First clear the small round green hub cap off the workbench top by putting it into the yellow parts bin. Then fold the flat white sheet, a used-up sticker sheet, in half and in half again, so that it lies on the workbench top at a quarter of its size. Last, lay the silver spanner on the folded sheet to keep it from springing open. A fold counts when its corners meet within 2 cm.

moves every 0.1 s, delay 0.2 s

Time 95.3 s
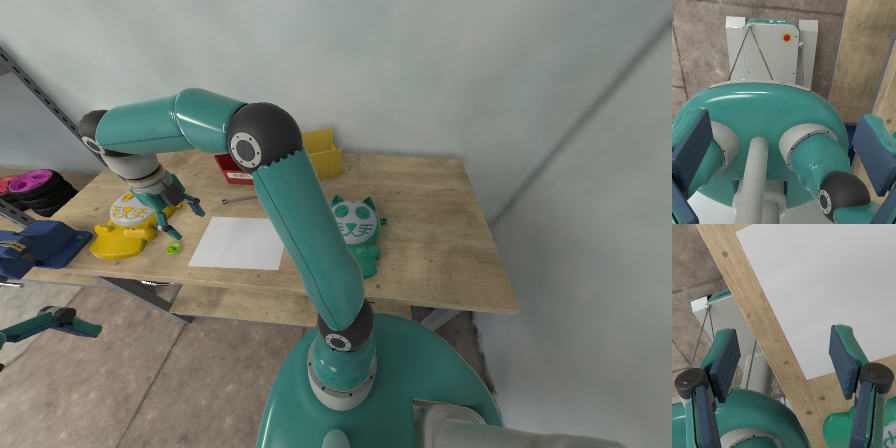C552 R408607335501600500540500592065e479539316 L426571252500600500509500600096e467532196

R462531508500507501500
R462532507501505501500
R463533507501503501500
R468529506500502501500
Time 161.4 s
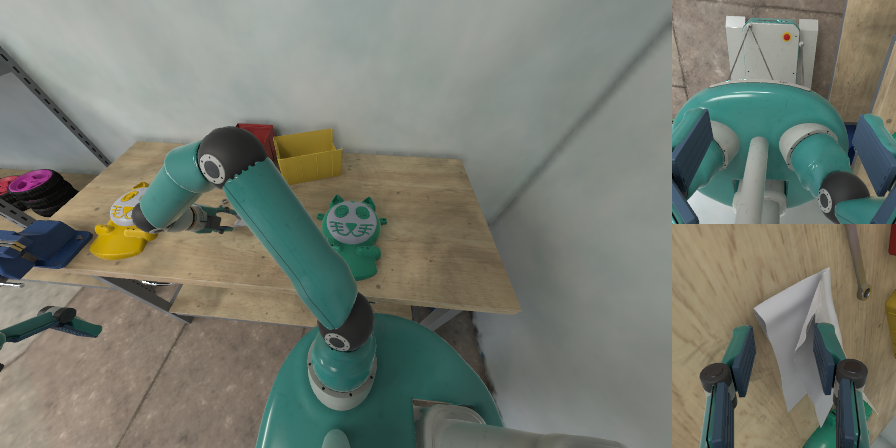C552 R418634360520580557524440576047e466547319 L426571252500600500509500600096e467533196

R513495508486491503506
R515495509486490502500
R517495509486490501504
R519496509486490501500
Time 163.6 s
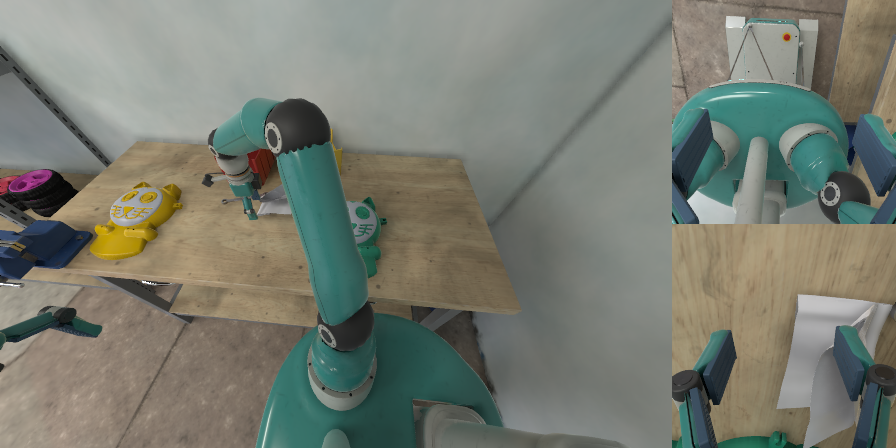C552 R436630369500600505489495599070e488542326 L426571252500600500509500600096e467532196

R499503468500489500500
R500503468499489500500
R500502469499488500500
R500502469500487500500
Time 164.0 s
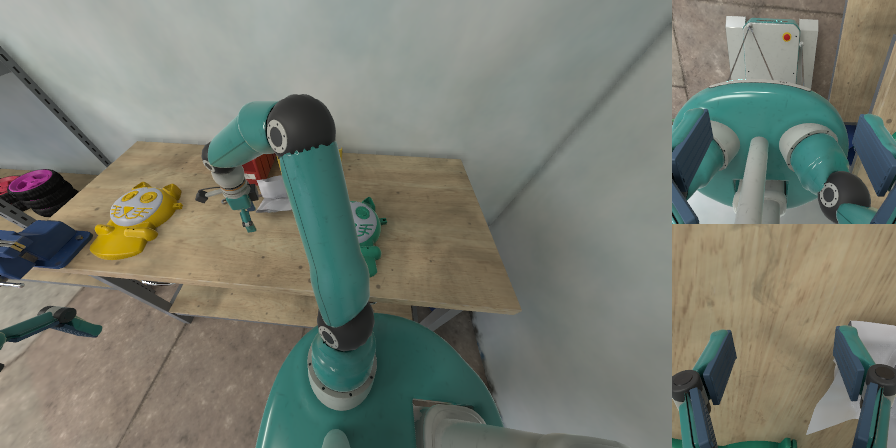C552 R436632358499600506475494597070e490539322 L426571252500600500509500600096e467533196

R501501468500486500500
R502501468499485500500
R503501469499485500500
R503501470499486500500
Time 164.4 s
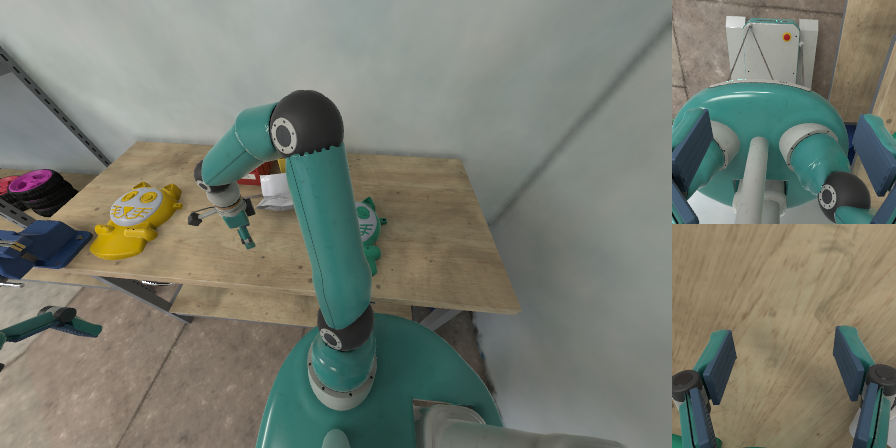C552 R436634344498600505457494590070e492536318 L426571252500600500509500600096e467533196

R502500475500489501500
R501500482500492500500
R501499491499496500500
hold
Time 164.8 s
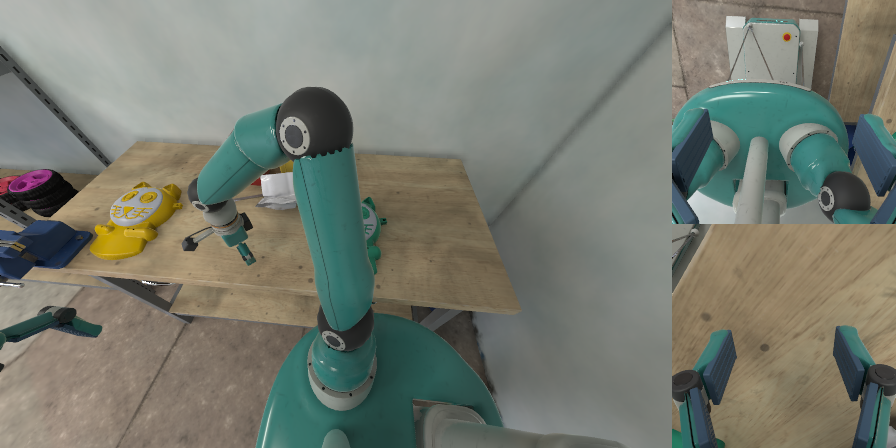C552 R437634330497600505438494578070e495534314 L426571252500600500509500600096e467533196

R500499500
hold
hold
R502498502503502501496
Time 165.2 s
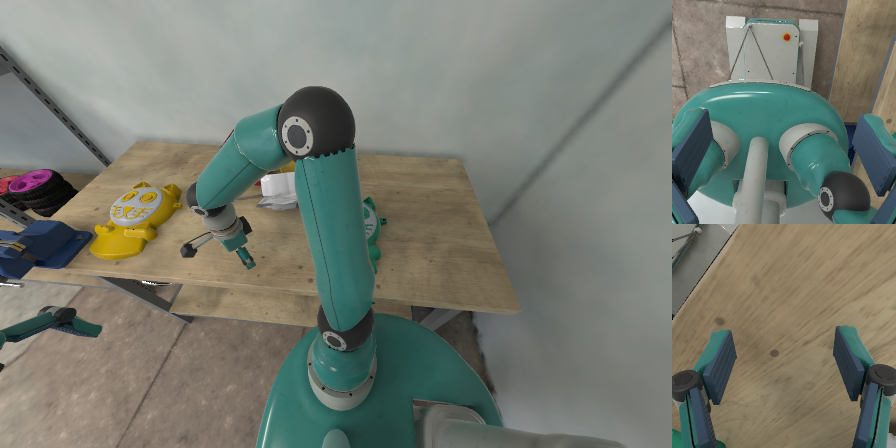C552 R437634329497600504436495577070e495534314 L426571252500600500509500600096e467533196

R503497505506506503492
R504496508509509504500
R505495511512511505492
R506495512513513506500
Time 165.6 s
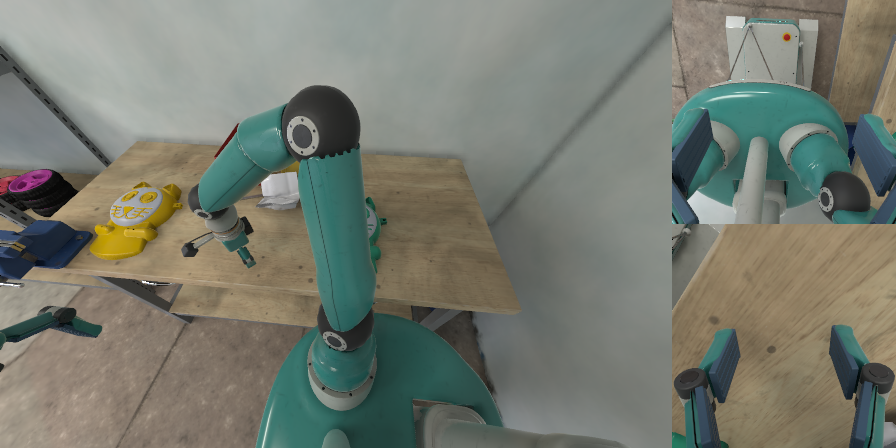C552 R437634331494599510441488580062e497533314 L426571252500600500509500600096e467533196

R506495511513513506495
R506495511513513506500
R506495512513513506495
R506496512513513506500
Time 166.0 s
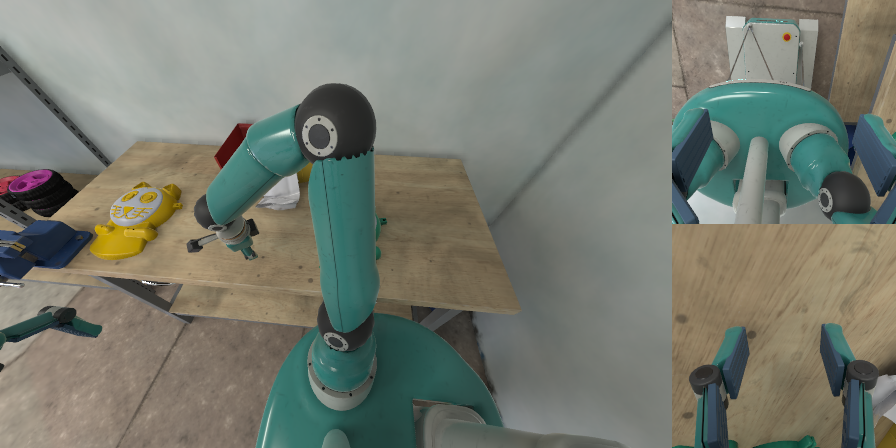C552 R440632336490595531459468585052e501532312 L426571252500600500509500600096e467533196

R506497511513513506495
R506498511513513505500
R506498512513513504497
R505499512513513501500
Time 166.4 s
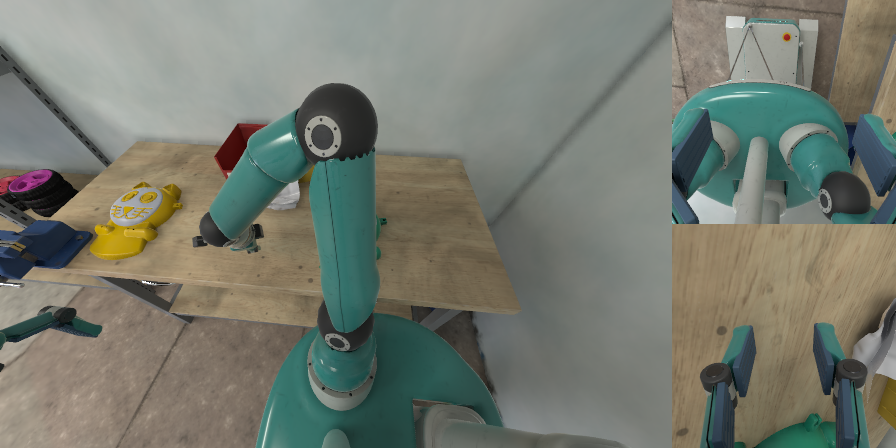C552 R442631341489586550479449583042e501532311 L426571252500600500509500600096e467533196

R506500511513514499497
R506501511513514498500
R506502511514513498496
R506502512514514498500
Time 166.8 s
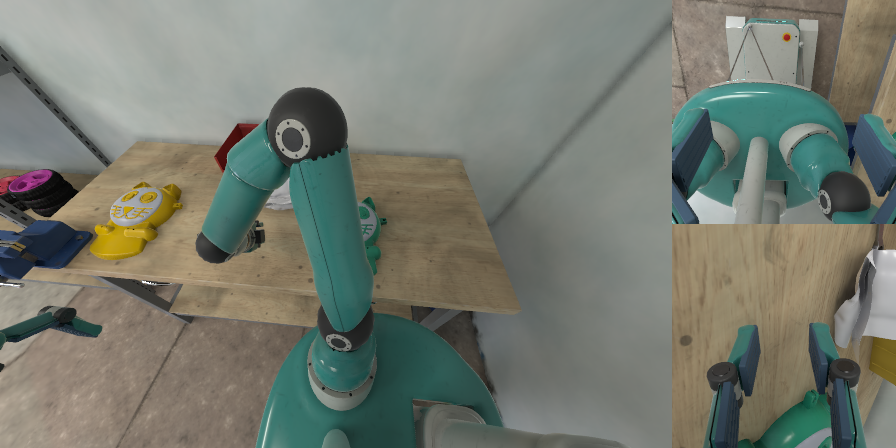C552 R445631346502572569497431572036e490534313 L426571252500600500509500600096e467532196

R506502512513514498497
R507503511513514498500
R507503511514513498497
R506503511514513498500
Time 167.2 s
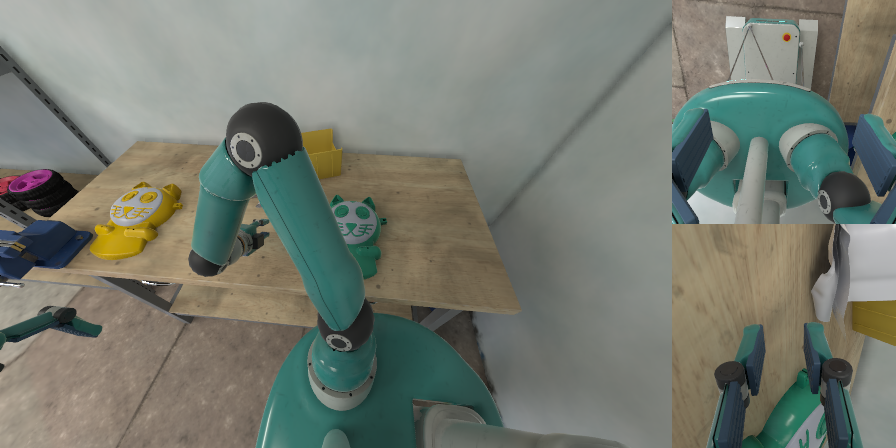C552 R447633351518559579507419559029e479538315 L426571252500600500509500600096e467532196

R506503510513513498500
R505503508510511499500
R504501506507507499500
R503499503504504499500
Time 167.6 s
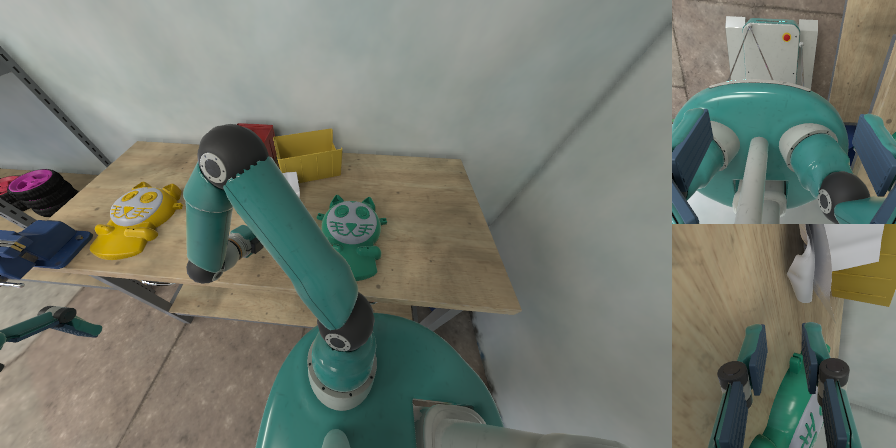C552 R450635356535542584515409539026e465547318 L426571252500600500509500600096e467532196

hold
R500499500
hold
R500499500500499500500
R497498503499496500500
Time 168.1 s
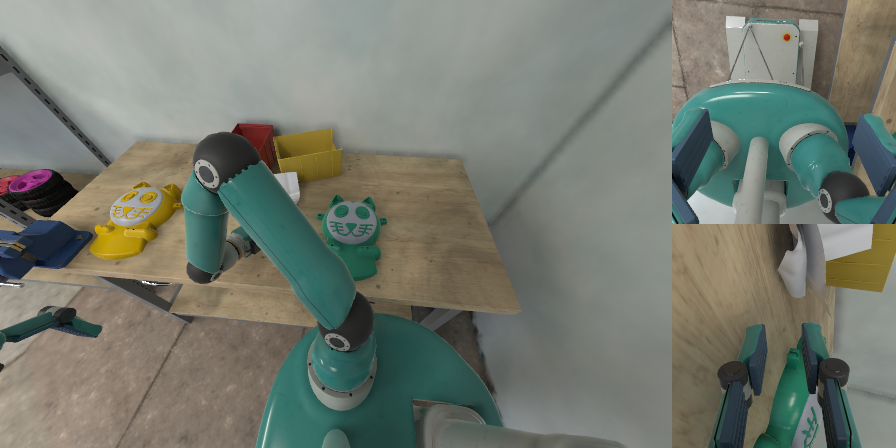C552 R450635357540538584516407534026e461550319 L426571252500600500509500600096e467532196

R492496506498493501504
R487494509498489501500
R484494512497485501508
R483493514497483501500
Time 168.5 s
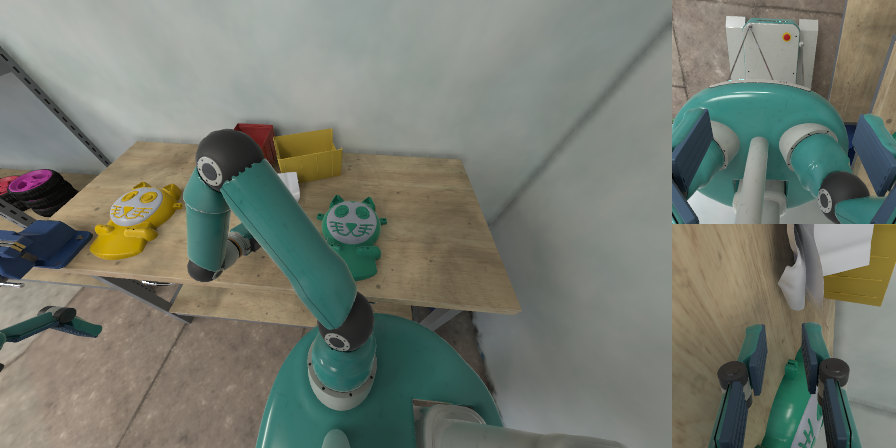C552 R448634359533539586514408537028e463549319 L426571252500600500509500600096e467533196

R483493514497483501503
R485495514497485501500
R488498514497487501500
R492501515498492500500
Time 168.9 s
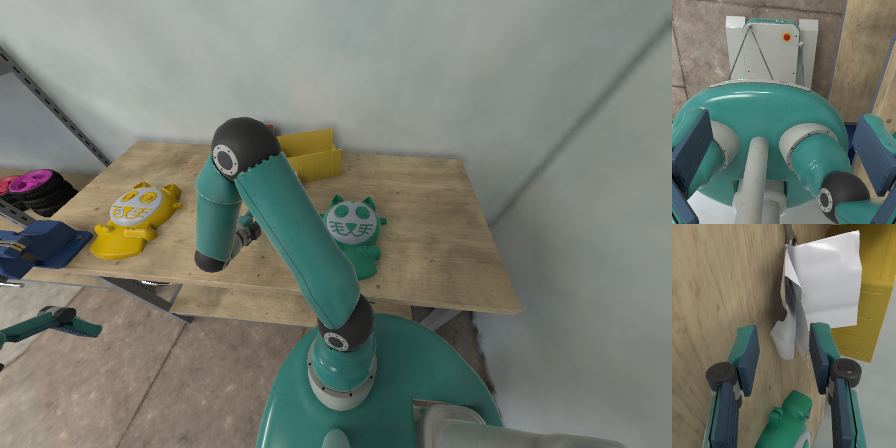C552 R440632365511544589505410543037e469545320 L426571252500600500509500600096e467533196

R496503515
R499505514500499501500
R500506514
R501505514500500500500
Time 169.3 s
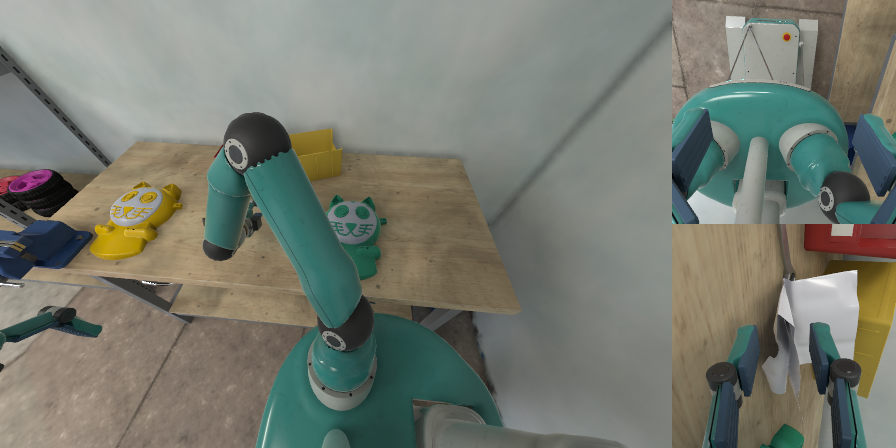C552 R437633371503546589501411546037e473545322 L426571252500600500509500600096e467532196

R501505513
R501505510
R501503508
hold
